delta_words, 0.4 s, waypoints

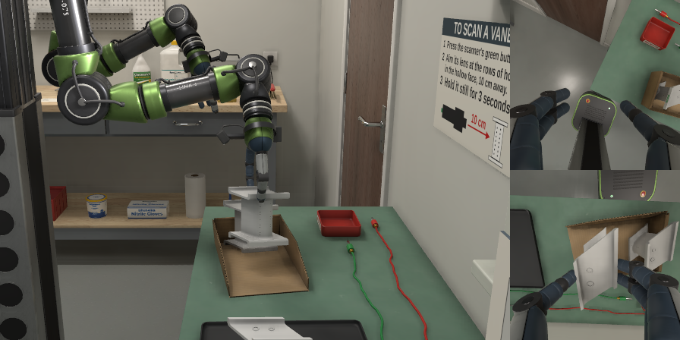R 9 379 1146, 1 100 -1, -15 1 99, 52, tips 0 -33 145, 12 36 147, -12 36 147. L -123 276 1571, 23 97 9, 36 0 -93, 72, tips 0 45 146, 12 -44 147, -12 -44 147. Base. Camera 1397, 0 28 96, 100 0 0

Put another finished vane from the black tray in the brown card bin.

R left 6 away 56 ccw 2 close 15t500526491i500477495m500477495 L right 0 open 1t500500500i500499500m500500500 B500500500
